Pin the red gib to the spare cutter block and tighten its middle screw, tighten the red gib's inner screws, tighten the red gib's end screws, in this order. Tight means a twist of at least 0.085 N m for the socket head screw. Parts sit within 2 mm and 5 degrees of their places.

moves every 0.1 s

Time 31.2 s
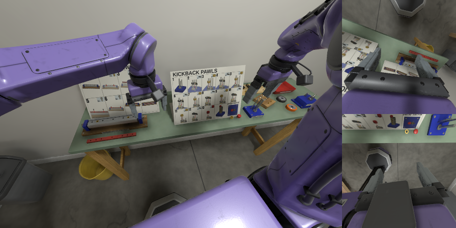C550 R586581343501600501594499535094e544504273 L481581325499600500407500464094e417529268

hold
R500497500 L500498500
R500492500e500492500 L500492500e500492500
R500483500e500483500 L500483500e500483500
R500475500e500476500 L500475500e500476500
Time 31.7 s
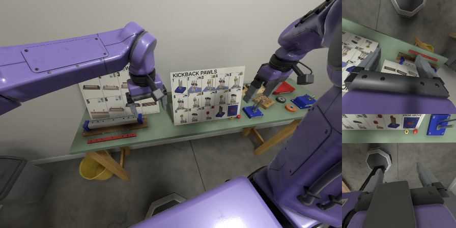C550 R586580343501600501594499535094e544504273 L481581325499600500407500464094e418528268

R500470499e500475498 L500470499e501473499
R500471499e500475499 L500472499e501474499
R500473500e500475499 L500473499e500475499
R500475500e500476500 L500475500e500476500
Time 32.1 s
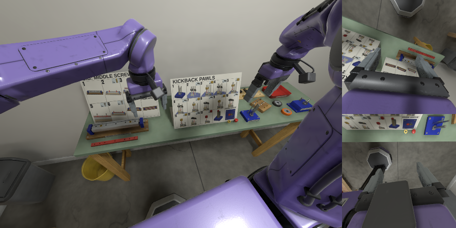C550 R586579343501600501594499535094e544502273 L481580325499600500407500464094e418527268

R500477500e500476500 L500477500e500477500
R500477500e500476500 L500477500e500477500
R500478500e500476500 L500478500e500476500
R500479500e500476501 L500479500e499477501
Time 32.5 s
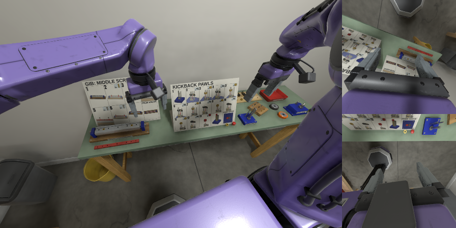C550 R586579343501600501594499535094e544503273 L481580325499600500407500464094e418528268

R500485499e500479502 L500485500e498481501
hold
hold
hold
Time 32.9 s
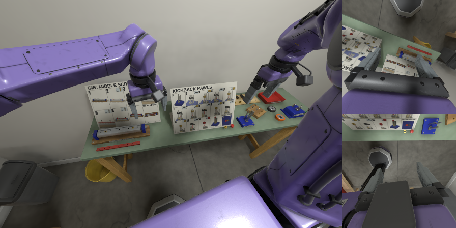C550 R586581343501600501594499535094e544504274 L481582325499600500407500464094e417529268

hold
hold
hold
B500500498
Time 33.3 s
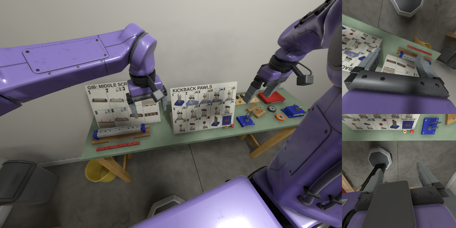C550 R586581343501600501594499535094e544504273 L481581325499600500407500464094e417529268

B500500492
B500500484
B500500476
B500500468
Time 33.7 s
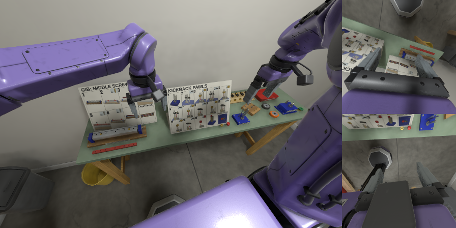C550 R586581343501600501594499535094e543504274 L481581325500600500407500464094e417529267

B500500461
R501500499 B500500455
B500500449
B500500442
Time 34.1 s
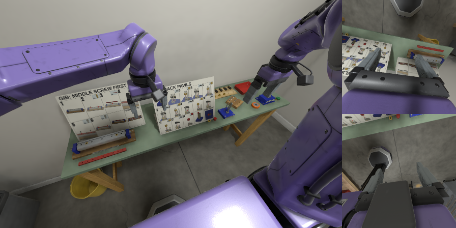C550 R586581343501600501594499535094e543504274 L481581325500600500407500464094e417529266

R501500500 L501500500 B500500437
B500500432
B500500428
R501499499 L501499499 B500500423
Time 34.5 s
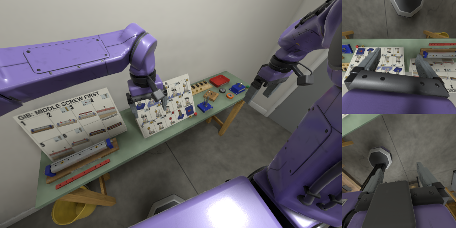C550 R587581343501600501594499535094e542504274 L481581325499600500407500464094e416529266

B500500420
B500500418
B500500416
R500500499 L500500500 B500500414
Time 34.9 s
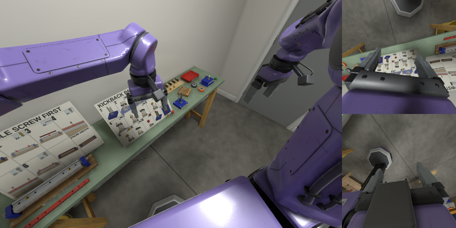C550 R587581343501600501594499535094e542504274 L481581325499600500407500464094e416529265

B500500414
B500500414
B500500415
B500500417
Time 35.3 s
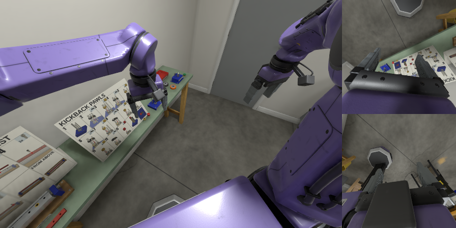C550 R587581343501600501594499535094e544503273 L481581325499600500407500464094e418529268

B500500419
B500500422
B500500425
B500500430
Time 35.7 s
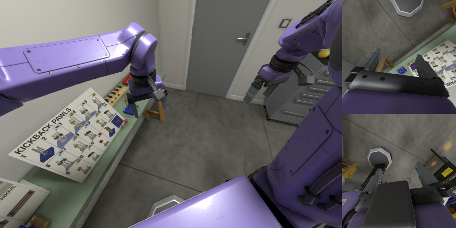C550 R587581343501600501594499535094e542504274 L481581325499600500407500464094e417529266

B500500435
B500500440
R499500500 B500500446
B500500452
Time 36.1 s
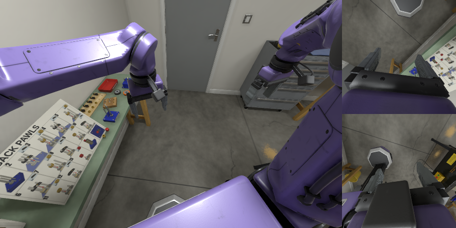C550 R587581343501600501594499535094e543504274 L481581325499600500407499464094e417529267

B500500459
R499499500 B500500465
L499500499 B500500473
R498499500 L498500499 B500500481
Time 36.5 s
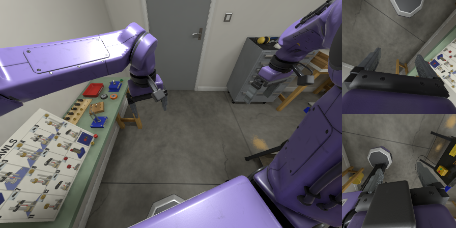C550 R586581343501600501594499535094e543504273 L481581325499600500407499464094e417529268

B500500488
R498500501 B501500496
B506500507
R499500501 B515500520
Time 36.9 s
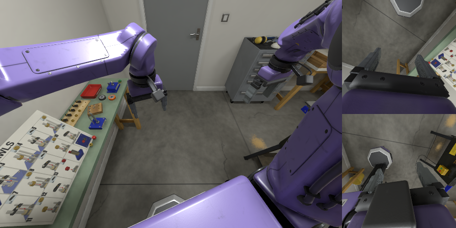C550 R586581343500600501594499535094e544504273 L481581325499600501407499464094e417529269

B526501534
R496501505 L496502504 B535501546
L495502505 B544502556
R496500504 B551503564
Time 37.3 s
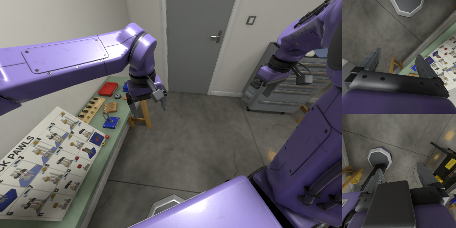C550 R586581343500600501594499535094e545504270 L481581325499600501407499464094e419529268

L497500501 B556504572
R497499500 B559504575
B561504576
B561504576
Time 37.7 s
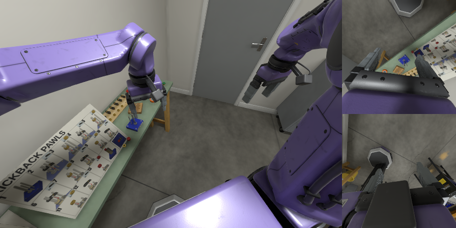C550 R586581343501600501594499535094e546504269 L480581325499600500407500464094e419529267

B559504575
B555504570
B550503562
B542502551
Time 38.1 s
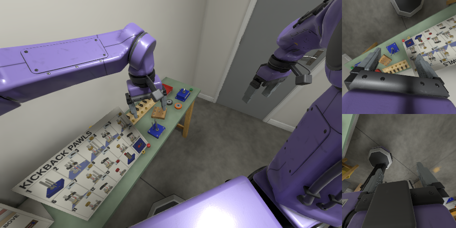C550 R586581343501600500594499535094e546504270 L481582325500600500407500464094e419529266

R502499496 B533502541
B524501530
B514501516
R503499496 L503499497
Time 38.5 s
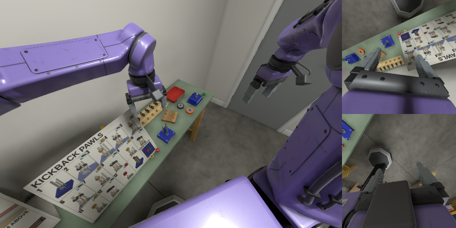C550 R586581343501600500594499535094e545504272 L481582325500600500407500464094e418529267

hold
hold
L501499499
hold
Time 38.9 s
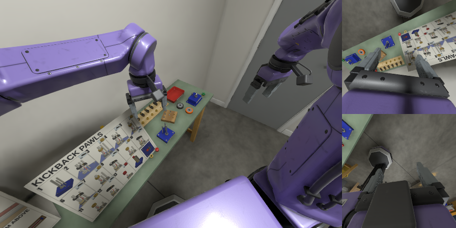C550 R586581343501600501594499535094e543504274 L481581325499600501407500464094e417529268

hold
hold
hold
hold
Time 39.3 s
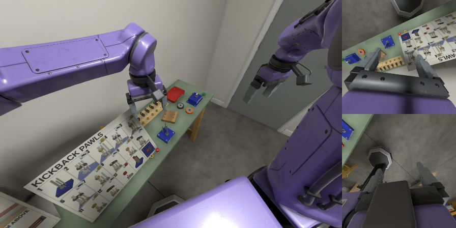C550 R586581343501600501594499535094e544504273 L481581325499600500407500464094e418529268

L494500501500495500497
L485501504500488500500
L472502507500477500500
L462503508500469500500
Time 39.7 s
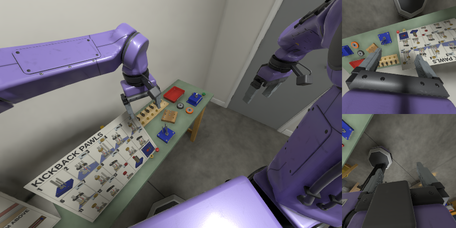C550 R586581343501600501594499535094e544504273 L474582327499600500415500447091e415529267

L455504509500463500500
L452505509500461500500
L451505510500460500500
L451505510500460500500
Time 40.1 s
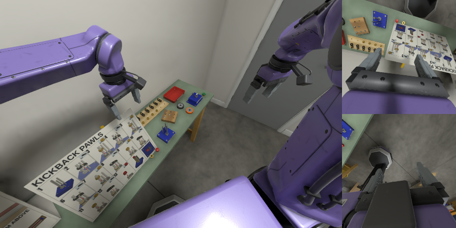C550 R586581343501600501594499535094e544504273 L456584331500600500452500412091e406530263

L451504510500459500500
L452503509500459501500
L451502508500459501500
L451502508500460500500
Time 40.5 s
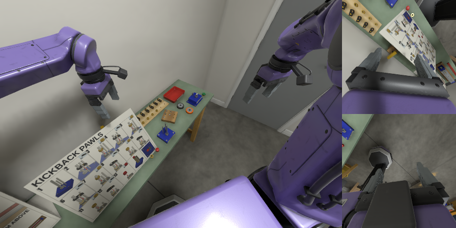C550 R586581343501600501594499535094e544504273 L437585334500600500503500400091e399532259

L450503508500460500500
L450505509500460500500
L452510509500461501500
L457516509500464501500
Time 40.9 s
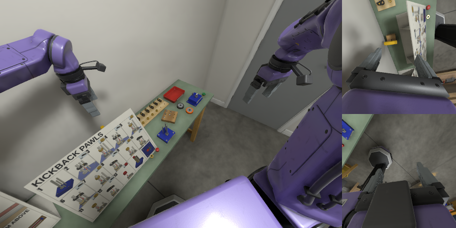C550 R586581343501600501594499535094e544504273 L418587336500600499552499415091e394535256

L464527507500470501500
L471538506500477500500
L481546505500486500500
L490550504500493500500
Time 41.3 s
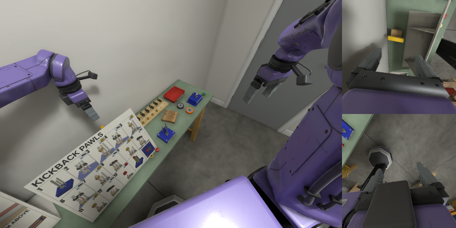C550 R586581343501600501594499535094e544504273 L408599338500600499573499432091e389541257

L495551502
L497552500
L498551500
L499548501
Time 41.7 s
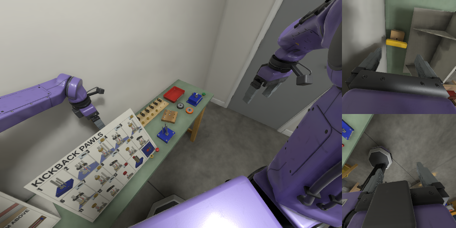C550 R586581343501600501594499535094e544504273 L407621339500600499574499433091e387549259

L499540502
L499531502
L500517501
L500507500
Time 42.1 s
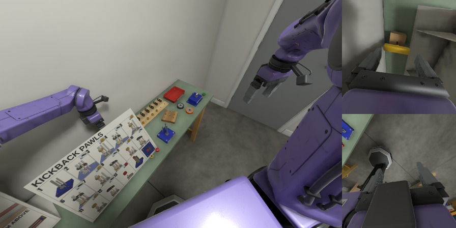C550 R586581343501600501594499535094e544504273 L407632339500600499574499433091e386555261

hold
hold
hold
hold
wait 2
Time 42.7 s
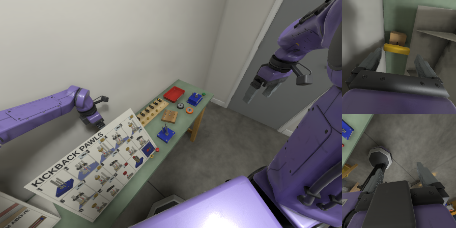C550 R586581343501600501594499535094e544504273 L406632339500600499574499433091e386555261

L499505502500501500500
L498511504500502500500
L498514504
L498514503
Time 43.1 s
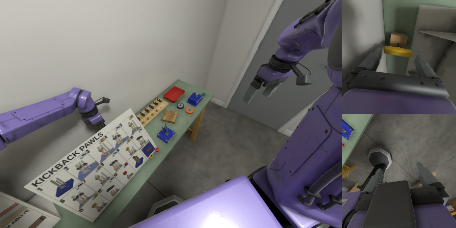C550 R586581343501600501594499535094e544504273 L406635341500600499573499432091e387557262

L498515501
L499517500
L499516500
L500514500
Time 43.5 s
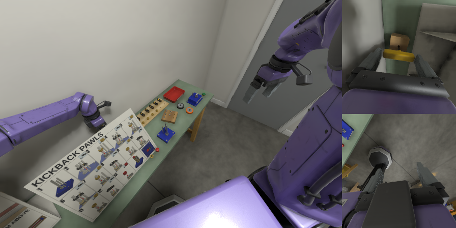C550 R586581343501600501594499535094e544504273 L405642341500600499573499432091e387560263

L500510500
L500507500
L500504500
hold
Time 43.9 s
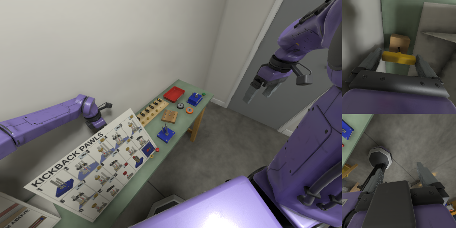C550 R586581343501600501594499535094e544504273 L405644341500600499573499432091e387562264

hold
hold
L500500500500500500460
L500500500500500500460
L500500500500500500490
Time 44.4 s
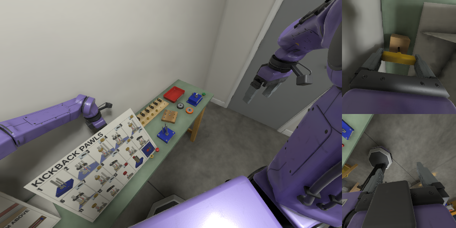C550 R586581343501600501594499535094e544504273 L405644341500600499573499432083e387562264

L500500500500500500490
L500495500500500500490
L500486500
L501475500
L501467499
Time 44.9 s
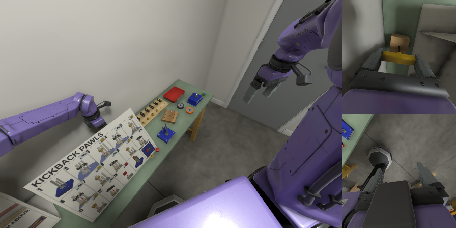C550 R586581343501600501594499535094e544504273 L405640341500600499573499432083e387559263

L501462499
L500461500
L501456500
L502448499
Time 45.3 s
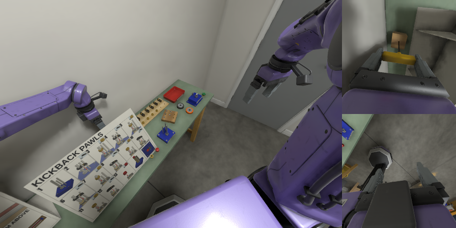C550 R586581343501600501594499535094e544504273 L405625341500600499573499432083e387553261

L503439498
L503435498
L503433498
L503432497
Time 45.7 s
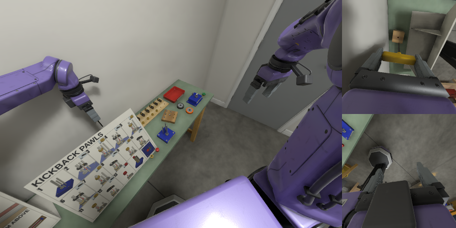C550 R586581343501600501594499535094e544504273 L406602340500600499573500432083e390543258

L503433494500499500500
L504435488500497500500
L503444475500492500500
L501457459499487500500
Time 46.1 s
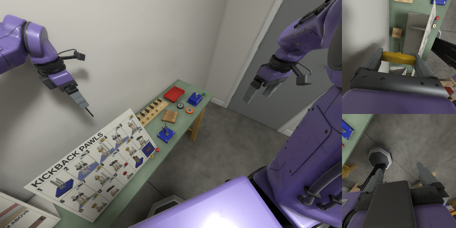C550 R586581343501600500594499535094e544504273 L408578336500600500576500435083e393532253

L499473445499482500500
L499487439499479500500
L499497438499478500500
L499501441499479500500
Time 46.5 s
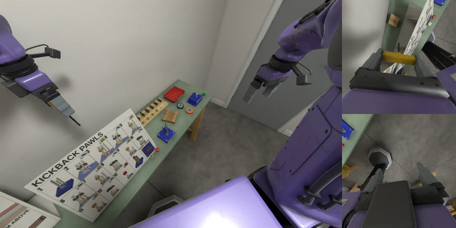C550 R586581343501600501594499535094e544504273 L408571318500600500588500452083e385530235

L500502450499482500500
L501501463499486500500
L501501477499491500500
L501501489
